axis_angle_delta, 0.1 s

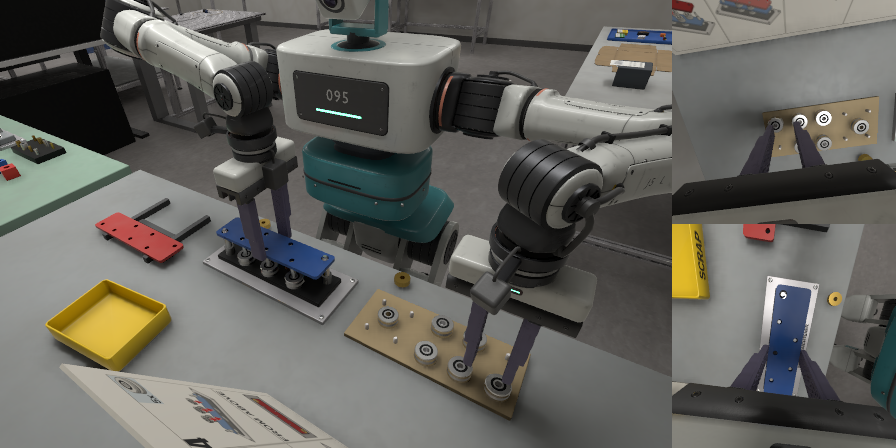R 375 2 75, 0 0 -100, -100 2 0, 56. L 407 381 56, -1 0 -100, -1 -100 0, 36. Base. Camera 741 391 492, -66 -46 -60, -54 84 -5

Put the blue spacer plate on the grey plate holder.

right position: -0.1 -1.6 2.2; rotation: -0.25 -0.88 -0.41 0.1; gripper: 4.6
left position: -0.8 -4.5 1.0; rotation: 0.53 0.85 0.02 0.2
base: 0.0 0.0 0.0
